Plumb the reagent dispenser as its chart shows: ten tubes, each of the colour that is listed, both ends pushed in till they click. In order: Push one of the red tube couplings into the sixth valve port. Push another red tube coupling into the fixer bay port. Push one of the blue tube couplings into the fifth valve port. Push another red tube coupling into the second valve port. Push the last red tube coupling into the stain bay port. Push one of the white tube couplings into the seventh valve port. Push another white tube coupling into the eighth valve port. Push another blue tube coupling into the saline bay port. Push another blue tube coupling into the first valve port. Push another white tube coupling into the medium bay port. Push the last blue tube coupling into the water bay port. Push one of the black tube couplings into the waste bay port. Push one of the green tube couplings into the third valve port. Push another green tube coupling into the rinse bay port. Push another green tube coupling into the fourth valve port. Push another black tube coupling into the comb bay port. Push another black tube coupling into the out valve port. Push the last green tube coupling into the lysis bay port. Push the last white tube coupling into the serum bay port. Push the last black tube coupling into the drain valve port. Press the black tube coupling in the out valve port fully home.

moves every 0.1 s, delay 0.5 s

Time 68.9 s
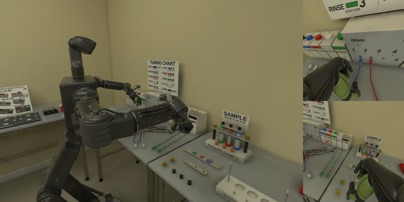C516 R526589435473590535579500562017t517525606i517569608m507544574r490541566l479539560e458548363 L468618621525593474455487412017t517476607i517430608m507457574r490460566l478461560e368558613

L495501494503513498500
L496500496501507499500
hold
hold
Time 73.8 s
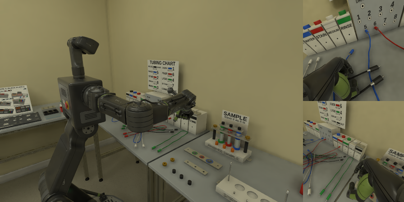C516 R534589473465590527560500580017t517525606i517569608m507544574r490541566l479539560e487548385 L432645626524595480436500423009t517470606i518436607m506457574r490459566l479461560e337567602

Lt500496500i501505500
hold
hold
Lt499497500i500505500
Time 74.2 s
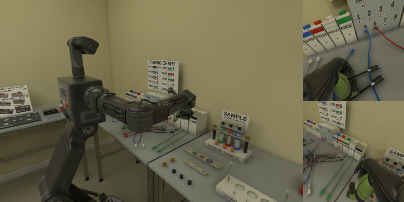C516 R534589473464590527560500580017t517525606i517569608m507544574r490541566l479539560e487548385 L432645626524595480436500423009t518470606i518436608m506457574r490459566l479461560e337567602

L500499500
Lt499498500i500505500
Lt500498500i501505500
Lt500498500i501505500
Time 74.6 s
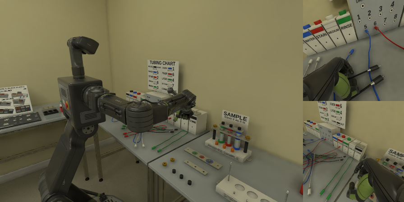C516 R534589473465590527560500580017t517525606i517569608m507544574r490541566l479539560e487548385 L432645626524595480436500423004t518467606i519440608m506457574r490459566l479461560e337567602

Lt500497500i501505499
Li501505499
Lt500496500
Lt500497499i500503498
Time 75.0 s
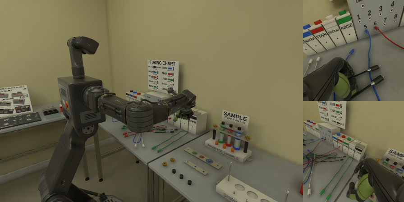C516 R534589473464590527560500580017t517525606i517569608m507544574r490541566l479539560e487548385 L432645627523595480436500423000t517464606i519445608m506457574r490459566l479461560e337567602

Lt501493496i501507495m500500498r500500497l500500498
Lt501488493i502511492m500500497l501500497
L499499500m500500497r500500497
Lm500500497r500500497l501499497
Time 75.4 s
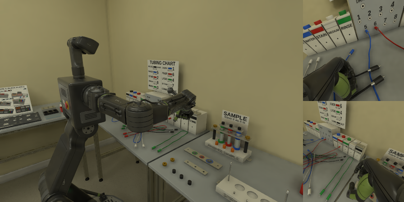C516 R534589473465590527560500580017t517525606i517569608m507544574r490541566l479539560e487548385 L432645627524595480436500423000t518463607i520448609m506457574r490459566l479461560e337567602

Lm500500497r500500497
Lt501492496i502508495m500500497r500500497l500500498
Lt500495498i501505497m500500497r500500497l500500498
Lm500500497l500500498
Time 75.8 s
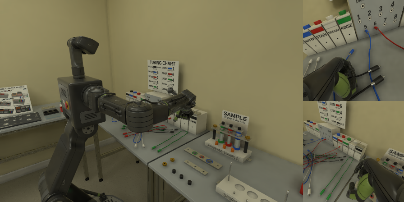C516 R534589473464590527560500580017t517525606i517569608m507544574r490541566l479539560e487548385 L432645627524595480436500423000t518462606i519449608m506457571r490460563l479461557e337567602

Lm500500497r500499497l500499498
L498497499m500500497l500499498
L496490498500501500500m500499498
L491484495500503500500r499499499l500499499
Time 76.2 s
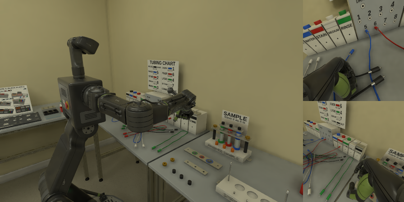C516 R534589473465590527560500580017t517525606i517569608m507544574r490541566l479539560e487548385 L432645627524595480436500423000t518462606i519449608m507457568r490460560l479460554e337567602

L481482489500507500500m500499499
L472485483500510500500r499498499
L467489481500511499500i501506496
L465494480500512499500t501493497i502507496
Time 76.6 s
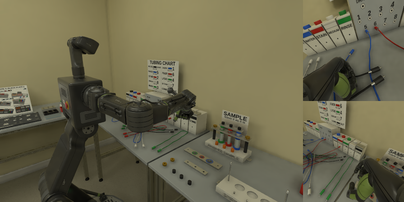C516 R534589473464590527560500580017t517525606i517569608m507544574r490541566l479539560e487548385 L432644626524595480436500423000t518462606i519449608m507456564r490459557l479459552e336566602

L464497480500512500500t501492496i502508495
L464500479499512500500t501491495i501509494
L465503478499512500500t500490494i500510493
L467507480500512500500t501489494i502511493
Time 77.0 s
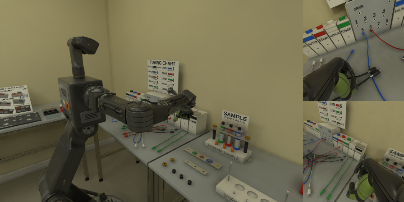C516 R534589473464590527560500580017t517525606i517569608m507544574r490541566l479539560e487548385 L423637621521595478428500431000t518462606i519449608m507455563r490457556l478458551e326557598

L471511483500511500500t501491495i502509494
L476514487500508500500t501494497i502507496
L485514492500505500500t500495498i501506497
L493512496500503500500
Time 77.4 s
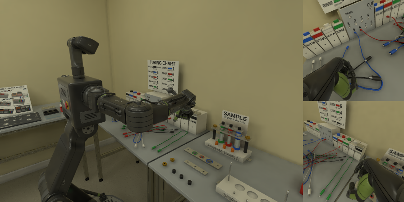C516 R534589473465590527560500580017t517525606i517569608m507544574r490541566l479539560e487548385 L407637612518595475417500444000t518462606i519449608m507455563r490457556l478458551e317549593

L498506498
Li500506496
hold
hold
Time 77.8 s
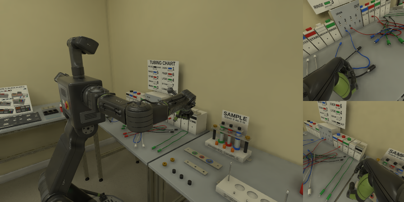C516 R534589473465590527560500580017t517525606i517569608m507544574r490541566l479539560e487548385 L395642606514595473410500456000t519462606i523450608m507455563r490457556l478458551e314547591

hold
hold
Lt501496498i501503497m500500501r500500501
Lt500505501i499492499m500502503r500501502l501502502
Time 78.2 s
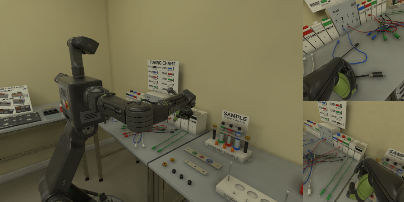C516 R534589473465590527560500580017t517525606i517569608m507544574r490541566l479539560e487548385 L394645605513595472409500458000t517462607i519449608m507455563r490457556l478458551e315547591

Lt499514501i498482500m500500506r500502505l501502506
Lt499518501i497479500m500500506r500502508l501502508
Li498484500m500500506
Lt500510500m499500506r500501505
Lt500504499r500500502l500500501
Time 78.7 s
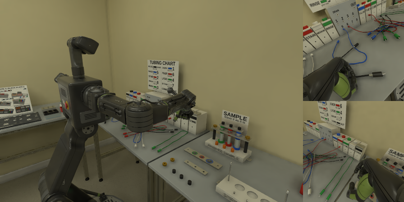C516 R534589473465590527560500580017t517525606i517569608m507544574r490541566l479539560e487548385 L394645605513595472409500458000t517462606i519448608m507455563r490457556l478458551e315547591

Lm500500502
Lt500499499
Lt500499500
L500496500
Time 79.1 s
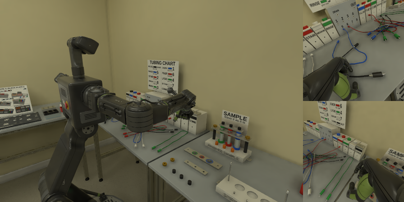C516 R534589473465590527560500580017t517525606i517569608m507544574r490541566l479539560e487548385 L395645605513595472409500458023t516479607i516426608m507456571r490459564l479461559e315547591

L500488500
L499478501
L498467502
L498461502e486485485
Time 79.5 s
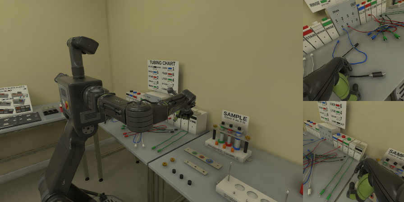C516 R534589473465590527560500580017t517525606i517569608m507544574r490541566l479539560e487548385 L394644605513595472409500458026t516481606i516425608m506456574r490460566l479461560e315547591

L498461501
L499468501
L499477501
L500486501
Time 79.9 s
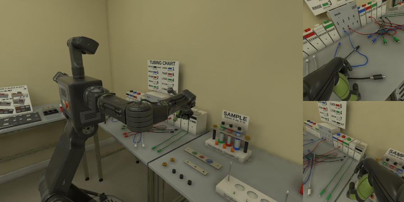C516 R534589473465590527560500580017t517525606i517569608m507544574r490541566l479539560e487548385 L394636606513595472409500458026t516481606i516425608m506456574r490460566l479461560e312543588

hold
hold
hold
hold
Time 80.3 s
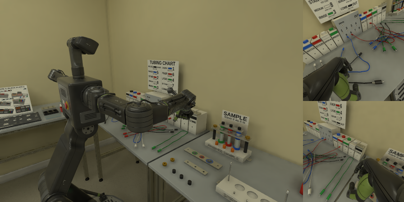C516 R534589473465590527560500580017t517525606i517569608m507544574r490541566l479539560e487549385 L394622606513595473409500458026t516481606i516425608m506456574r490460566l479461560e307538583

L505499493500502500500t501495500i501505500
L512500485499505500500
L519500477499512499500t500496500i500505500
L524499472498519499500i500502500
L527498469498523499500
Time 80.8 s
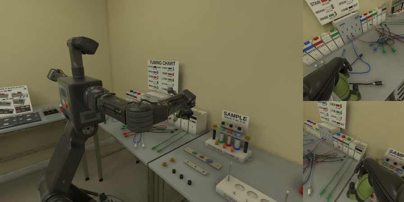C516 R534589473465590527560500580017t517525606i517569608m507544574r490541566l479539560e487549385 L394621606513595472409500458026t516481606i516425608m506456574r490460566l479461560e307537582

L526499468498524500500t500502500i500501500
L526499467497524500500t500499499i500504499m500500499r500500499l500500499
L527498466497523500500t500500499i500501500m499500500r501500500l501500500
L526498466497523500500t500498500i500499500m500500501
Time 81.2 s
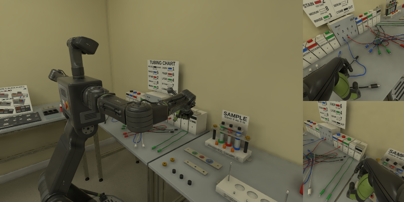C516 R534589473465590527560500580017t517525606i517569608m507544574r490541566l479539560e487549385 L400621599510595470405500470019t517477607i517430608m506456574r490460566l479461560e310541586

L526499467497523500500m500500501r500500501
L526499468497524500500
L526498469498524501500e545524517
L525498469498523501500e550521514
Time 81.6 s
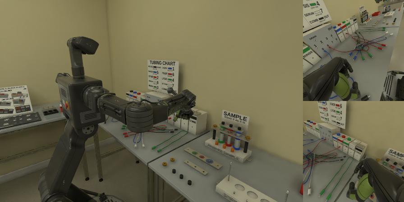C516 R534589473465590527560500580017t517525606i517569608m507544574r490541566l479539560e487549385 L411621585498593464400500505017t517476606i517433607m506456574r490460565l479461559e320551595

L524497469498523501500e552519511
L522497469498523501500
L521497471498521501500
L517497478499514501500
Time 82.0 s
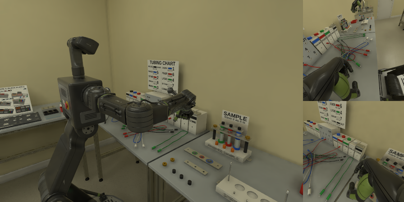C516 R534589473465590527560500580017t517525606i517569608m507544574r490541566l479539560e487548385 L422620570485592464408501540017t517475606i517431608m506456574r490460566l479461560e338562603

L511498486500507501500
L504499493500503500500
hold
hold
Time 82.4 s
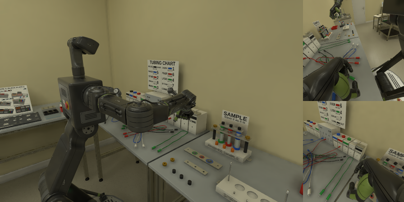C516 R534589473464590526560500580017t517525606i517569608m507544574r490541566l479539560e487549385 L433620557471590469428501569016t517475606i517431608m506456574r490460566l479461560e361570607

hold
B500500499
B500500490
B500501473
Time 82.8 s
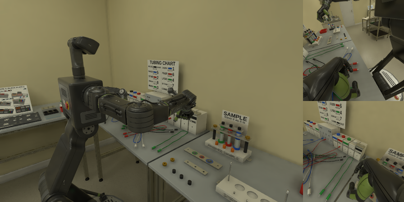C516 R534589473464590527560500580017t517525606i517569608m507544574r490541566l479539560e487549385 L437619552467590472436500576016t517475606i517431608m506456574r490460566l479461560e367572606

B499501456
B499501445
B499501440
B499501442
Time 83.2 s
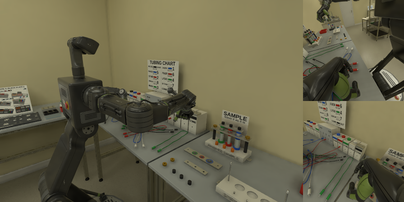C516 R534589472465590527560500580017t517525606i517569608m507544574r490541566l479539560e486549384 L437619552467590472436500576016t517475606i517431608m506456574r490460566l479461560e368572606

B499501452
L499499501 B499501468
B500500486
hold
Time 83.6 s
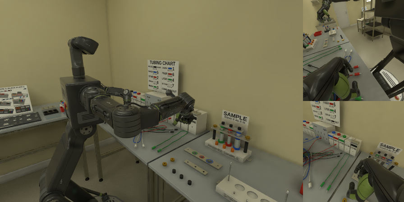C516 R531589453469590531570500571017t517525606i517569608m507544574r490541566l479539560e469549371 L446619545463590476447500585016t517475606i517431608m506456574r490460566l479461560e387572609

hold
hold
hold
hold
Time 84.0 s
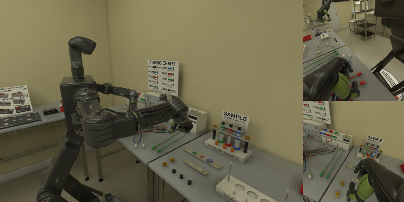C516 R526589436473590535579500562017t517525606i517569608m507544574r490541566l479539560e457549363 L453619538460590481458500591016t517475606i517431608m506456574r490460566l479461560e400572609

L503506503
L507514504
L504524502500499500500
L498529500
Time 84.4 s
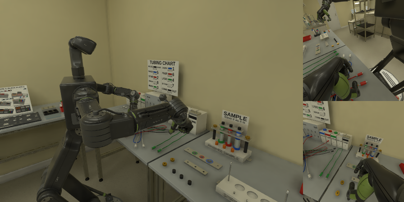C516 R526589436473590535579500562017t517525606i517569608m507544574r490541566l479539560e457549363 L453619538460590481458500591016t517475606i517431608m506456574r490460566l479461560e400572609

L494525499
L493517498
L495508498
hold
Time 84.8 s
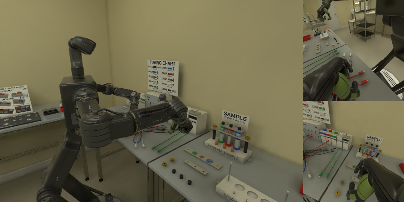C516 R526589436473590535579500562017t517525606i517569608m507544574r490541566l479539560e457549364 L455623539460590481457500590016t517475606i517431608m506456574r490460566l479461560e401575607

hold
R499499501 L495505500497501498500t501496500i501504500
L490511499494501497500t500497499i500503499m500500499r500500499l500500499
L486514498493501497500t501497500i500503500m500500499r500501500l499500500
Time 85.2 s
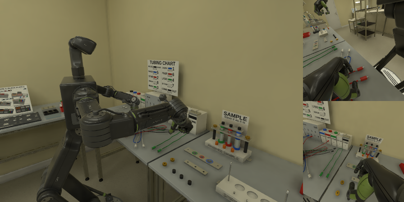C516 R526589436473590535579500562017t517525606i517569608m507544574r490541566l479539560e457549363 L453633538460590481457500590016t517475606i517431608m506456574r490460566l479461560e400578606

L487513497493502496500t500497499i500503499r500500499l500500499
L489514496495501497500t500499501i500501501m500500501r500500501l500500501
L492514496t500498499i500503499m500500499r500500499l500500499
L494512497t500501500i500500501m500500501r500500501l500500501
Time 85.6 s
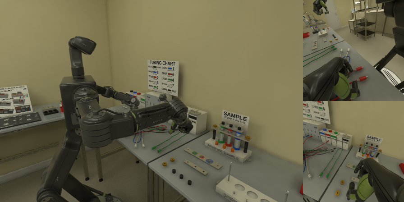C516 R526589436473590535579500562017t517525606i517569608m507544574r490541566l479539560e457549364 L452635537462590479458503591014t517473606i518433608m506456574r490460566l479461560e398580606

L496507498t500501500
L498503499m500500501
Li500499500
Lt500501501
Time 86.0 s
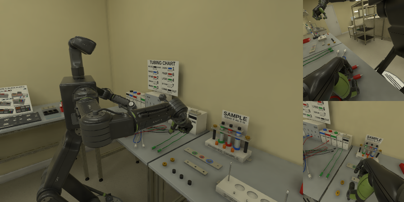C516 R526589436473590535579500562017t517525606i517569608m507544574r490541566l479539560e457549364 L448642536465589472459513590010t517470606i517435608m506457574r490460566l479461560e393584606

hold
hold
Lt500496501i501505500
L498500500
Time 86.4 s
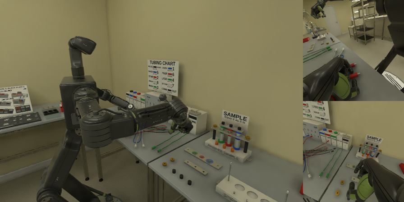C516 R526589436473590535579500562017t517525606i517569608m507544574r490541566l479539560e457549364 L447644535465589472459513590010t517471605i518435608m506457574r490460566l479461560e393584605

Li501505500
Lt499498500i500505499
Li500505500
Lt500503500i500501499l500500499
Lt500498498i501504497m500500499r500500498l500500498
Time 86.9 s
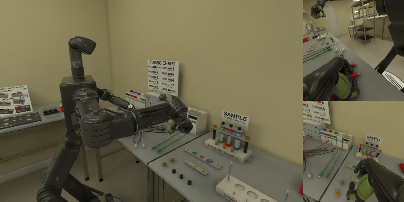C516 R526589436473590535579500562017t517525606i517569608m507544574r490541566l479539560e457549364 L447644535465589472459512590007t518469606i518437608m506457574r490460566l479461560e393584605

Lt500494497i501507496m500500497r500500497l501500497
Lt501490496i502509495r500500497
Lt501493497i501506497m500500497r500500497l501499497
Lt500495498i500505498m500500497r500500497
